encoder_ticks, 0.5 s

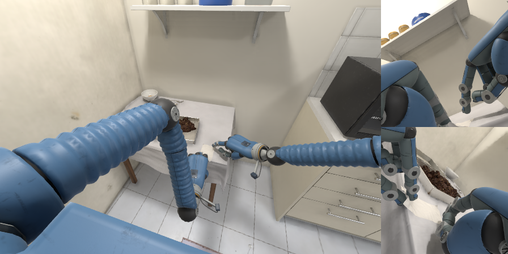R joints 87 25 49 86 -46 14 -47, 746 -18 753, 30 21 -93, 50 80 34, 0, tips 56 124 151, 50 175 194, 9 64 103, -19 60 95. L joints 81 -6 17 100 9 113 -7, 661 109 772, 82 0 -57, -57 -17 -81, 0, tips 26 -62 199, 30 -86 201, 11 -72 101, -19 -69 90. Torso joints 302. Camera 99 24 1478, 74 22 -64, 29 -96 0
3033,2334,2605,3021,1530,2205,1513,0,56,124,151,50,175,194,9,64,103,-19,60,95,2974,1977,2244,3182,2149,3334,1968,0,26,-62,199,30,-86,201,11,-72,101,-19,-69,90,302

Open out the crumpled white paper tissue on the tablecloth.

2989,2333,2639,2992,1526,2194,1485,0,56,124,151,50,175,194,9,64,103,-19,60,94,2977,1979,2246,3185,2150,3328,1968,0,27,-77,194,32,-70,196,11,-72,101,-19,-69,90,303
